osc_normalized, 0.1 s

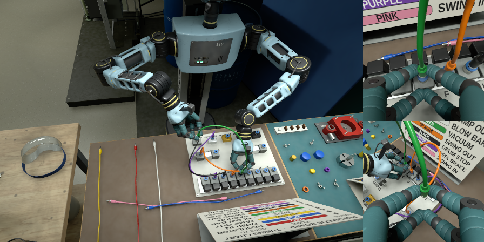R 550 -163 1133, 50 50 -70, 71 -71 0, 5, tips 19 -9 131, 19 12 131, -19 5 130, -19 -4 130. L 628 37 933, 69 -12 -72, -21 -98 -4, 5, tips 19 9 130, 19 -12 130, -19 -4 130, -19 5 130. Base. Camera 933 -291 1786, -56 11 -82, 16 99 3

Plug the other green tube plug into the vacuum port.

[-0.002, 0.000, 0.001, 0.000, 0.000, 0.000, 1.00, 0.000, 0.000, 0.000, 0.000, 0.000, 0.000, 0.000, 0.000, 0.000, 0.000, 0.000, 0.000, 0.000, 0.000, -0.014, 0.000, 0.000, 0.000, 1.00, 0.000, 0.000, 0.000, 0.000, 0.000, 0.000, 0.000, 0.000, 0.000, 0.000, 0.000, 0.000, 0.000, 0.000, 0.000]
